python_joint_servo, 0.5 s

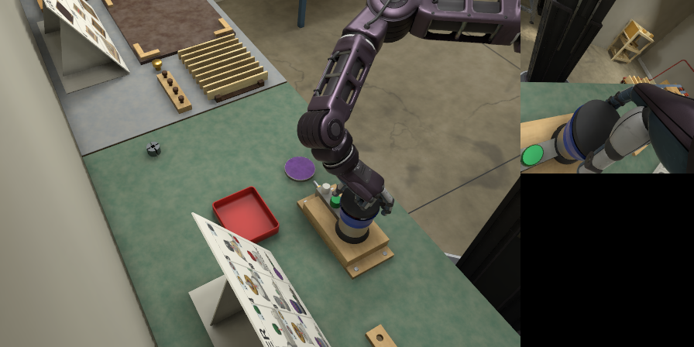R joints 91 46 -114 82 133 -75 -107, 449 -190 147, 0 0 -100, -62 78 0, 81, tips 14 -10 103, 20 86 105, 6 89 105, -8 34 49, -18 34 45. Torso joints 797. Base. Camera 873 152 861, -31 -54 -78, -87 50 0
arm.servo_j([1.594, 0.810, -1.982, 1.423, 2.316, -1.316, -1.867])
arm.gripper.move(0.081)
arm.move_thumb(0.014, -0.010, 0.103)
arm.move_index(0.020, 0.086, 0.105)
arm.move_middle(0.006, 0.089, 0.105)
arm.move_ring(-0.008, 0.034, 0.049)
arm.move_little(-0.018, 0.034, 0.045)
torso.move(0.797)
base.move(0.000, 0.000, 0.000)

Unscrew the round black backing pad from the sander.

arm.servo_j([1.717, 1.077, -2.139, 1.833, 2.043, -0.617, -0.852])
arm.move_thumb(0.013, -0.011, 0.103)
arm.move_index(0.020, 0.090, 0.104)
arm.move_middle(0.006, 0.090, 0.105)
arm.move_ring(-0.009, 0.034, 0.054)
arm.move_little(-0.017, 0.033, 0.049)
torso.move(0.799)
